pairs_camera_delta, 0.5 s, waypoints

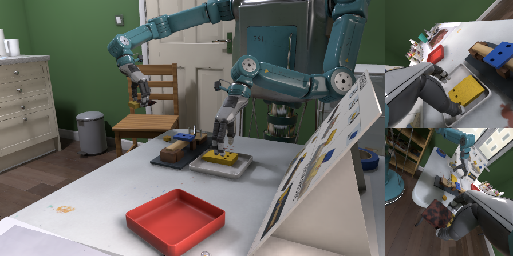R -192 -97 1136, 2 95 31, 60 23 -76, 51, tips 15 13 125, 21 78 125, 5 78 125. L 91 48 857, 2 95 30, 46 -27 84, 74, tips 16 -2 125, 21 -91 125, 4 -91 125. Base. Camera 1098, -2 -95 -30

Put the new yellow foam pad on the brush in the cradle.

R: position x=+0 y=+0 z=+0 grip=-14 thumb thumb_x=+1 thumb_y=+19 thumb_z=-3 index index_x=+0 index_y=-11 index_z=-1 middle middle_x=+0 middle_y=-8 middle_z=-2 | L: position x=+0 y=+2 z=+4 rotation rx=+0.1 ry=+0.0 rz=+0.0 grip=-5 thumb thumb_x=+0 thumb_y=-2 thumb_z=+0 index index_x=+0 index_y=+3 index_z=+0 middle middle_x=+0 middle_y=+1 middle_z=+0
